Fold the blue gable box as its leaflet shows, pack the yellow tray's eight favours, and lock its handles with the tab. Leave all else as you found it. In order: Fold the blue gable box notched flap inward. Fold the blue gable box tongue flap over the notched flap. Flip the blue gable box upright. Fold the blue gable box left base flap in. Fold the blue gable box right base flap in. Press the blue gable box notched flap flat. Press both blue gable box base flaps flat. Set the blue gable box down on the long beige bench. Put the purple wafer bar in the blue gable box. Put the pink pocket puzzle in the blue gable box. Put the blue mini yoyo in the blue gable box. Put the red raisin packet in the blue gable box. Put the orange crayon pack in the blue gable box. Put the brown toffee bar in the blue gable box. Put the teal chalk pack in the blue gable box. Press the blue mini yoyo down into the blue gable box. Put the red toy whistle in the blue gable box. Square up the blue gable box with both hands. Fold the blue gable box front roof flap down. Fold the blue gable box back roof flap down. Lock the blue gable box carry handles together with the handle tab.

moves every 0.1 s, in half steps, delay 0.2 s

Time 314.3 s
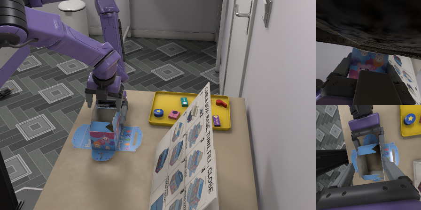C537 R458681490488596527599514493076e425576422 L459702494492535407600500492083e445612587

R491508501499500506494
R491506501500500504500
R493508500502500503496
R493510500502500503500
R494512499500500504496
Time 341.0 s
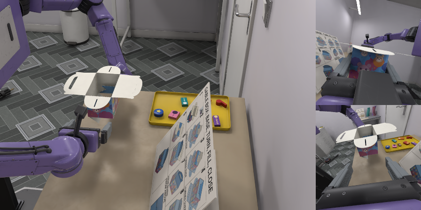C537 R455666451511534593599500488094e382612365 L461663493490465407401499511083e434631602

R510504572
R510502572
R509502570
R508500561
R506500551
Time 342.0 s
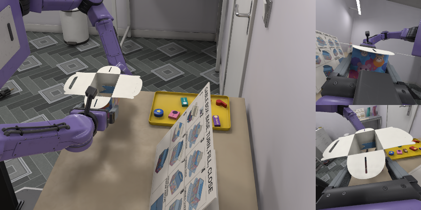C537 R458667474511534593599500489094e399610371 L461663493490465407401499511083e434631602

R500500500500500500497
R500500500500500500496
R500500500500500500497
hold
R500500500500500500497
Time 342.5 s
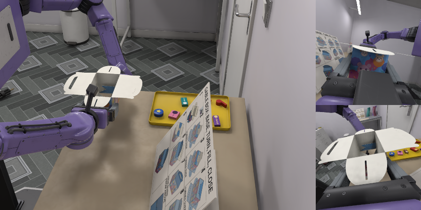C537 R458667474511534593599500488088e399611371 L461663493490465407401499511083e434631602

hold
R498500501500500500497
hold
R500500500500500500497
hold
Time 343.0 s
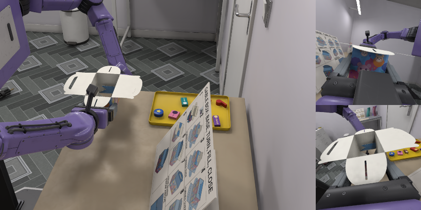C537 R458667475511534593599500488082e399611371 L461663493490465407401499511083e434631602

R500500500500500500497
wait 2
L500500500500500500497
L500500500500500500496
L500500500500500500508
hold
R498498501500500500497
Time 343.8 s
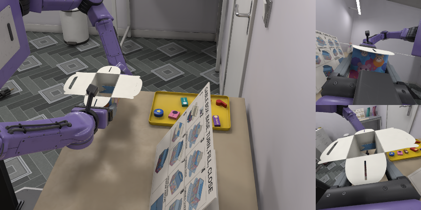C537 R458667475511534593599500488077e399611371 L461663493490465407401499511082e434631602

R498498501500500500508
hold
hold
R500500500
hold
hold
L500500500502500499514
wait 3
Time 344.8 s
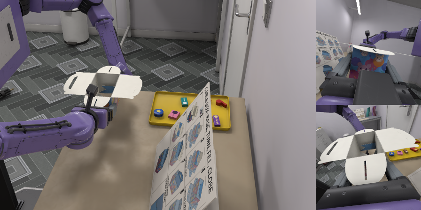C537 R458667475511534593599500488077e399611371 L461663493490465407401500511094e434631602

L500498507
L501498521
L502500534
L505500542
L507500552
L508500566
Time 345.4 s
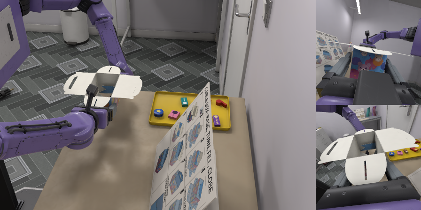C537 R458667475511534593599500488077e399611371 L461663497490466407401500511094e432630604

L509500575
L509500582
L508498568
L504498545
hold
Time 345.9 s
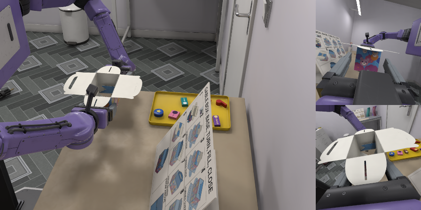C537 R458667475511534593599500488077e399611371 L463663510490466407401500511094e426628611

L500500504
hold
hold
L506492525513500499500
L509482549527500497500
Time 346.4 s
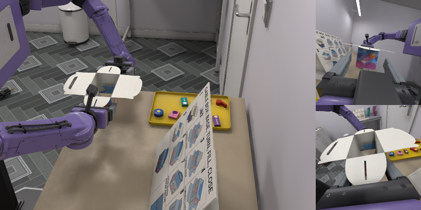C537 R458667475511534593599500488077e399611371 L464663514490466407401500511094e425627612

L514476571537500495500
R497498499500502500500 L514474574542500495500
R496500498500514500500 L511482552543500494500
R493502497500528500500 L510488524545500493500
R492504495500540500500 L507494500546500495500
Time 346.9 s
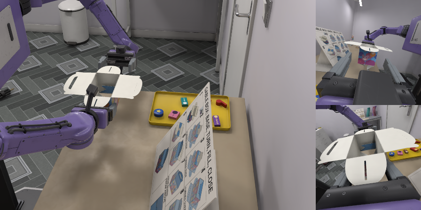C537 R458667475512534593599500488077e398611371 L466660525489485402401500511094e415618620

R491504496500544500500 L506498491546500495500
R491504496500546500500 L504498491545500496500
R489506497500546500500 L505498492543500494500
R492516498500546500500 L506498494543500494500
R493526500500548500500 L506498494545500493500
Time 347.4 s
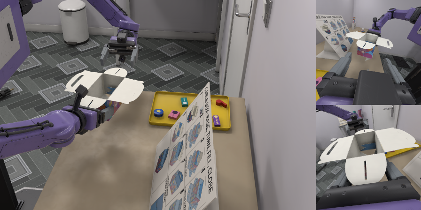C537 R456668474539534585591500458077e389615367 L467659525489520403401500511094e411613623

R496536500500548500500 L506498494546500495500
R497538499500550500500e478582509 L506498494546500495500
R498536501500550500500 L506502487543504489500
R499534503502550499500 L507504477540510484500
R498536504502550499500 L507508470538516481500
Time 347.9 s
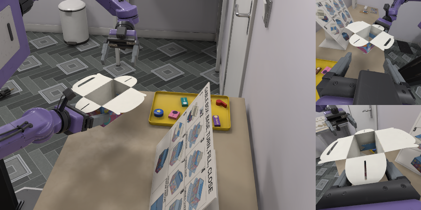C537 R455675474565535567572499431077e383631367 L468659523490550414401501511094e411606622

R497536502502550499500 L506506465537518479500
R499534503502548499500 L505508464537520479500
R503530508501546497500 L504506465537518479500
R506528510499546498500 L505506466535518480500
R507528512500546500500 L506506468535518480500
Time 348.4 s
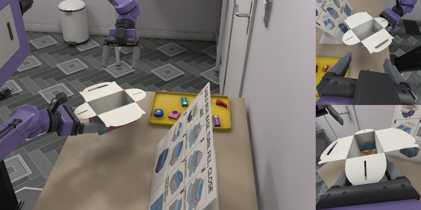C537 R455681475583534545548500412077e387645373 L469660517489569429403509523094e421595614

R506528510500546500500e530582571 L508506467535518480500
R506528510500546500500 L508506467537518479500
R504528510500544500500 L508504467537518479500
R504528510500544500500 L506504465534520479500
R502528511500544500500 L504508462527528483500
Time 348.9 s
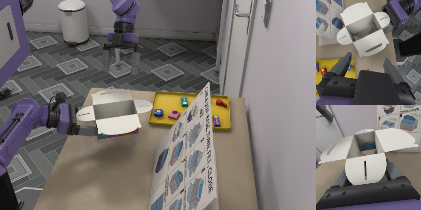C537 R456687477593534513515499401077e393660387 L471662510493588452409514540094e429583600

R502528511500542500500 L502514461521536484500
R503526508500532500500 L501518460516542488500
R500524504 L499520461512544490500
R501522502e492512514 L499518458512544490500
R500520500 L498518456512544490500
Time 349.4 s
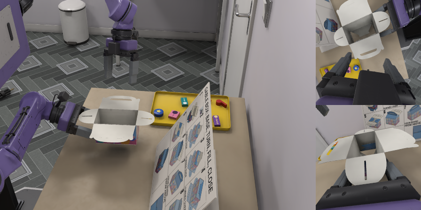C537 R457693479593534489489499401077e396670401 L471665502493594468424516563094e436579586

R500520500 L498518456511544488500
R498520501 L498520459510546489500
R498520501 L501520460510546489500
R500520500 L501520460511544491500
R500520500 L499520458512544490500
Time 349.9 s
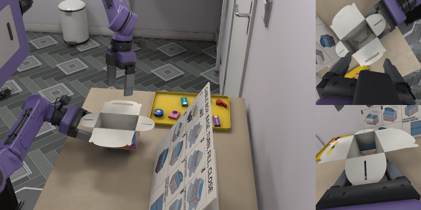C537 R457697479593534489488499401077e394671402 L471669493491597478449514585094e441580574

R500520500 L499520458512544490500
R500516500 L499520458511546488500
R500514500 L501518460511546488500
R500510500 L501518460511544488500
R500510500 L502518458512544490500
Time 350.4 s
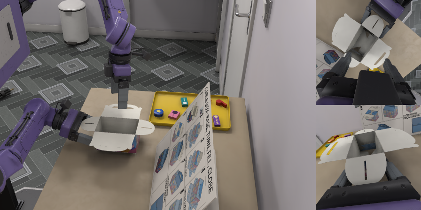C537 R457700479593534489488499401077e394672402 L470673486493599488476510597094e445583562

L503518456512544490500
L502518458511542491500
L501512471507530493500e505518466
hold
L500502496
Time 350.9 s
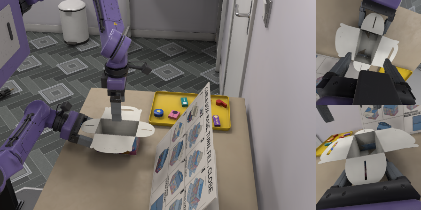C537 R457702479593534489489499401077e394672402 L471676478498600498507502600094e446587550

hold
hold
L511510498500500500477
L518518495500500500460
L525526494500500500460
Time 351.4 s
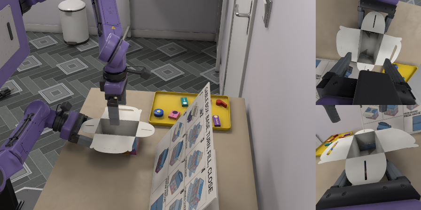C537 R457702479593534489488499401077e394672402 L471677476499600499511501599094e446588549

L526530493500500500460
L526530493
L526532493499500498475
L528530492
L526530493
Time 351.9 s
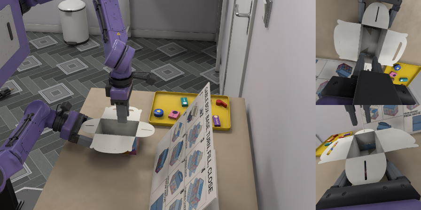C537 R457702479593534489488499401077e394672402 L475682475499600500511500599009e448593546

L523532495
L515536498
L511538498
L506538498500500500500
L503536498
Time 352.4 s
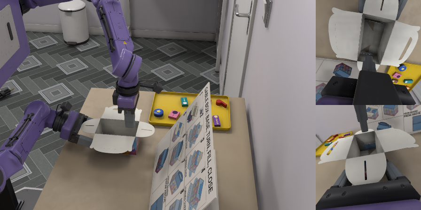C537 R457702479593534489488499401077e394672402 L480689474499600499511501599000e449598543

L502534499
L500532500
L500530500
L500530500
L500528500
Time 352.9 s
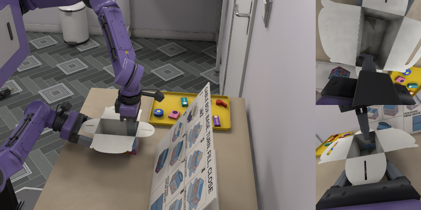C537 R457702479593534489488499401077e394672402 L481696474499600499511501599000e449603542

L500520500
hold
hold
hold
hold
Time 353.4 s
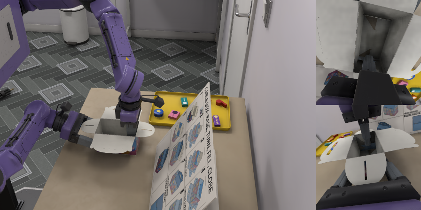C537 R457702479593534489488499401077e394672402 L481700474499600499511501599000e449605541

L500504500
L500508500
L500512500e501512502
L500510500
L498508501
L496508500
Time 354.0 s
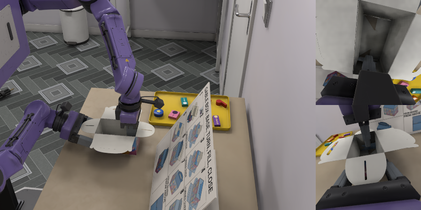C537 R457702479593534489488499401077e394672402 L481701474499600499511501599000e449606541

L494510502
L491510501
L489512502
L489512502
L489514502
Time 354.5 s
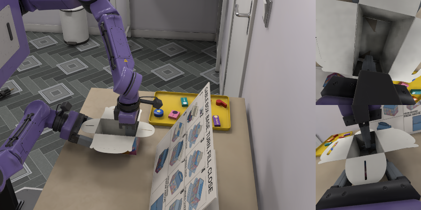C537 R457702479593534489488499401077e394672402 L479702474499600499511501599000e449606541

L491514501
hold
hold
hold
hold
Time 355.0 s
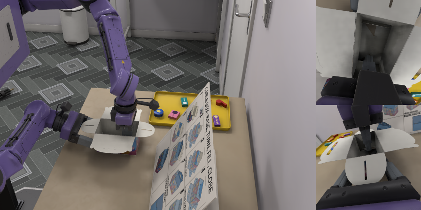C537 R457702479593534489488499401077e394672402 L477704474499600499511501599000e449606541

hold
hold
hold
hold
hold
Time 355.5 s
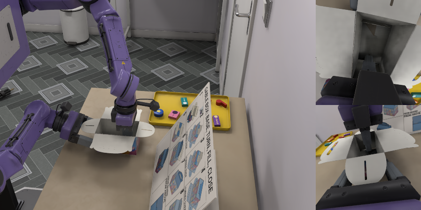C537 R457702479593534489488499401077e394672402 L477704474499600499511501599000e449606541

L496504500
L491508501
L488512500
L488514500
L491516501
L491518501
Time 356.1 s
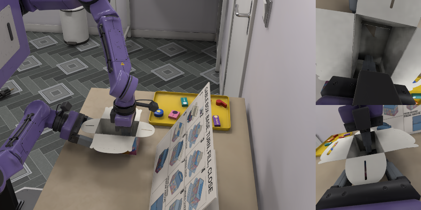C537 R457702479593534489488499401077e394672402 L476705474499600499511501599000e449606541

L494518502
L494516502
L494504502
L491490501
L491480501
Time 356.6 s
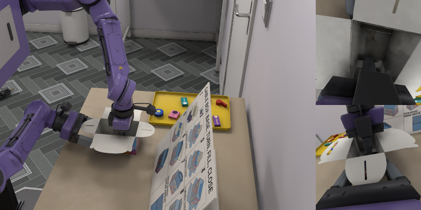C537 R457702479593534489488499401077e394672402 L474709474499600499511501599000e449607540

L489476502
L483472503
L473470503
L467468504e500472514
L463470505
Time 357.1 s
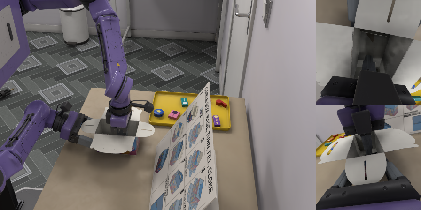C537 R457702479593534489488499401077e394672402 L472705475499600499511501599000e449603542

L458478505
L454488505
L449496506
L450498508
L460502504
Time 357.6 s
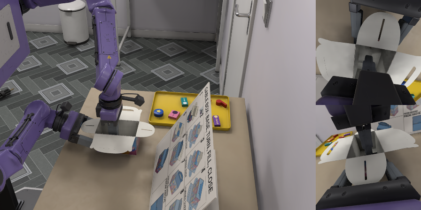C537 R457702479593534489489499401077e394671402 L464700476500600499511501599000e448597544

L473504503
hold
L494504502
hold
hold
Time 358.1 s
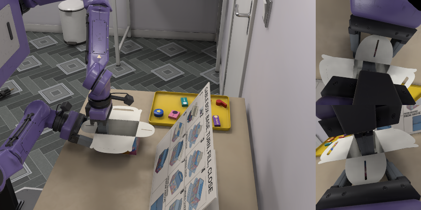C537 R457702479593534489488499401077e394671402 L457700476499600499511501599000e448595544

L497502499
L496504500
L496506500
L498508501
L500508500
L500510500
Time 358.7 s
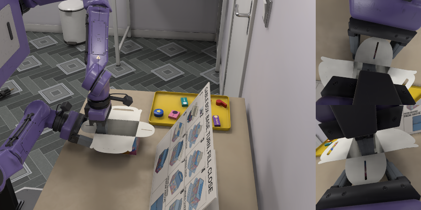C537 R457702479593534489488499401077e394671402 L457701476499600499511501599000e448595543

L502510499
L504510500
L504510500
L506510498
L507512500
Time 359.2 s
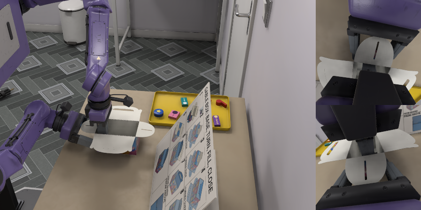C537 R457702479593534489488499401077e394671402 L457702476500600499511501599000e448596543

L509512499
L509514499
L509514499
L509516499
L509516499
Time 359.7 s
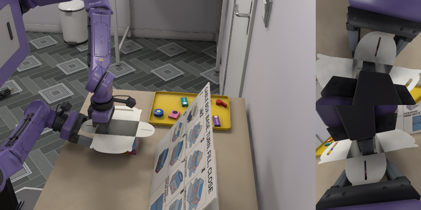C537 R457702479593534489488499401077e394671402 L460703476500600499511501599000e448597543

L509518499
L512516500
L512516500
L511516498
L508518497
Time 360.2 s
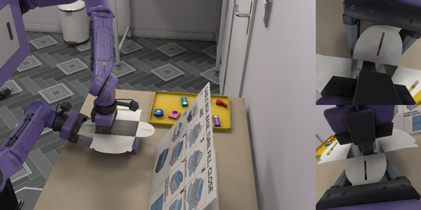C537 R457702479593534489488499401077e394671402 L462706476499600499511501599000e449600542

L506518498
L504506500
L504490500
L504476500e501492509
L506468498
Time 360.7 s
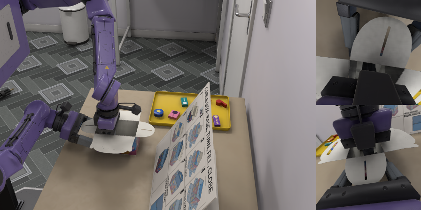C537 R457702479593534489488499401077e394671402 L463709476499600499511501599000e449602541

L510454501
L514438500
L518426503
L517426501
L513446501
